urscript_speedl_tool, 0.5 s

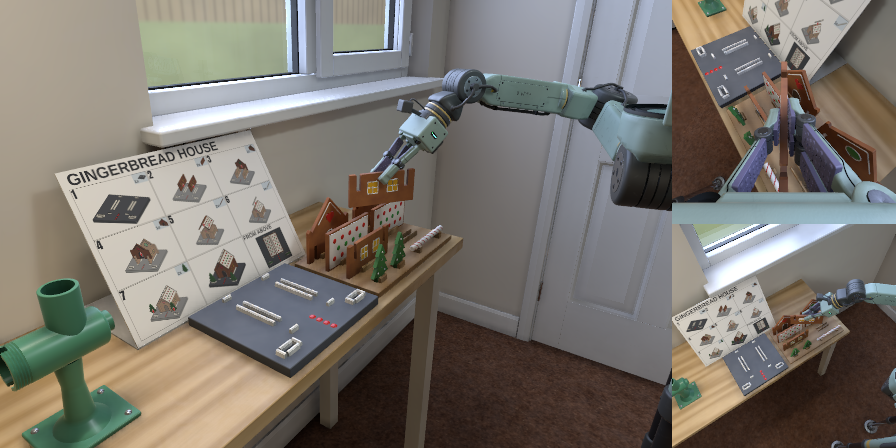R 103 284 961, -66 71 -25, -35 0 94, 8. Base. Camera 475, 0 38 92, 100 0 0

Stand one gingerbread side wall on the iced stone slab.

speedl(in_tool([0.132, -0.119, 0.162, -0.40, 0.00, 0.39]), a=5)
rq_move(239)
set_base([0.000, 0.000, 0.000])
